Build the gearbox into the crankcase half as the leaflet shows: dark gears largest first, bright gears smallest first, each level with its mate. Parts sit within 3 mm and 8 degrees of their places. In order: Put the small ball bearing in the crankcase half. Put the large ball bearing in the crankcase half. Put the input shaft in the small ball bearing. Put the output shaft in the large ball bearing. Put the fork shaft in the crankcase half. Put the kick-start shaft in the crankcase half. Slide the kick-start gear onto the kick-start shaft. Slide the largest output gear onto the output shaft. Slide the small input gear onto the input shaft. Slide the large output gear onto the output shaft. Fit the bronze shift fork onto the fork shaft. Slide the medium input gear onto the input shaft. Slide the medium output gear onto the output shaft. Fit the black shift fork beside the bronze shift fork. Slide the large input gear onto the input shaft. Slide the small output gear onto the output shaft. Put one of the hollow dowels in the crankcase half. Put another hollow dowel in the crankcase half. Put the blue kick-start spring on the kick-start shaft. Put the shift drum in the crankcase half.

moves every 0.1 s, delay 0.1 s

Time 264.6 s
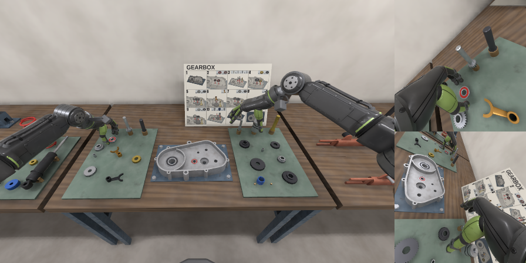C543 R550606369500600500413500549096t515488623i521606624m504606625r487607622l472604602e607564294 L403631377500600497492497400051t515486624i524421625m506421625r490459565l479461559e385576280 E500543

L501497499
hold
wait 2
Lt500502501i499496501m500505499
Lt500510502i497487502m499517489
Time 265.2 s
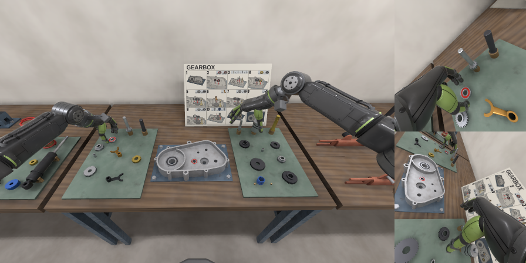C543 R550606369500600500413500549096t515488623i521606624m504606625r487607622l472604602e607564294 L403629377500600497492497400051t515486624i524421625m506421625r490460566l479461560e385575280 E500543

Lt500519500i495481500m499530471
Lt500522498i494480497m501529458
Li494487497m501514466
Li498493498m501505484
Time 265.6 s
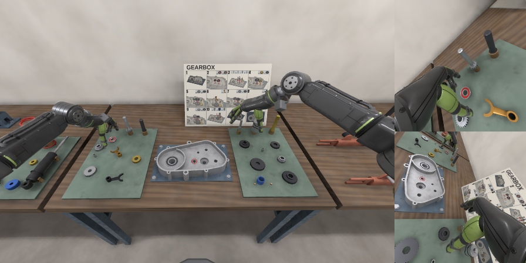C543 R550606369500600500413500549096t515488623i521606624m504606625r487607622l472604602e607564294 L403629377500600497492497400066t515508624i518398625m505455587r490460566l479461560e385575280 E500543

Li498498499m500502493
Lt500501500m500501496
Li499500500
hold
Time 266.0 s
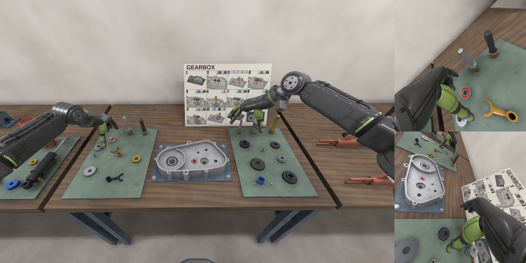C543 R550606369500600500413500549096t515488623i521606624m504606625r487607622l472604602e607564294 L403629377500600497492497400072t515512623i515394624m506457575r490460566l479461560e385575280 E500543

hold
hold
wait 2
L499499498502500500500t500498501i500502501
L499500498503500500500t500488502i500511502
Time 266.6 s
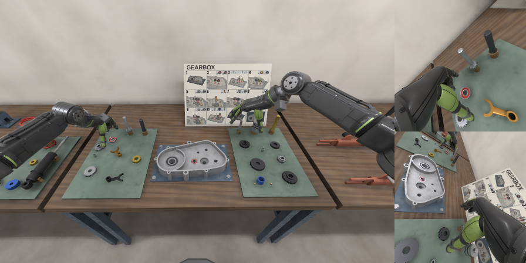C543 R550606369500600500413500549096t515488623i521606624m504606625r487607622l472604602e607564294 L403629377500600497492497400072t515512623i515394624m506456575r490460566l479461560e385575280 E500543

Lt500488501i500511501
L500499499t500487501i500513498
Li500511491
Li501514483
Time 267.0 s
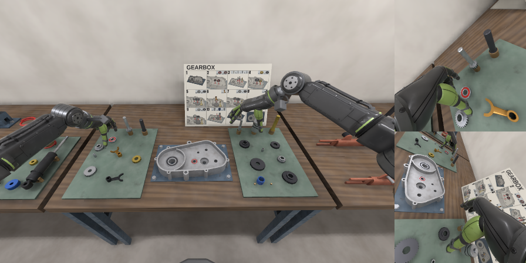C543 R550606369500600500413500549096t515488623i521606624m504606625r487607622l472604602e607564294 L402629377500600500492500400053t515500626i515408625m506456575r490460566l479461560e384575279 E500543

Lt500500497i501510485
Lt500496493i500503493
Lt500490485i500501498
Lt500489484
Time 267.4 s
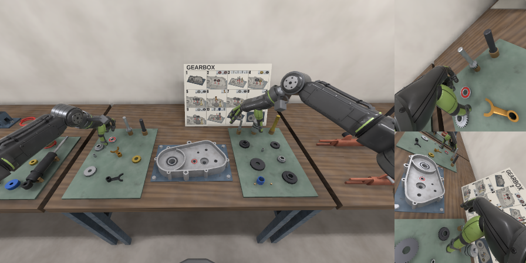C543 R550606369500600500413500549096t515488623i521606624m504606625r487607622l472604602e607564294 L402629377500600500492500400040t515494623i516423608m506456575r490460566l479461560e384575279 E500543

Lt500493493
Lt499504503i500501500
Lt500502500
Lt500498498i500503499m500500498l500500499
Lt500500497i500500499m500500499l501500500
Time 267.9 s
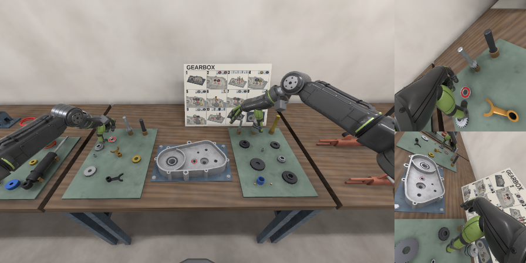C543 R550606369500600500413500549096t515488623i521606624m504606625r487607622l472604602e607564294 L402629377500600500492500400032t515486611i516424608m506456575r490460566l479461560e384575279 E500543

Lt499500500i500501500l501500500
Lt500497500i500503500m500500499r500500499l500500499
L501501500499500500500t501498498i500499500m500500501r500500501l499500500
L501505501497500500500t501498499i500501500m500500501r501500500
L501508501t501501499i500498501r500500501l500500501
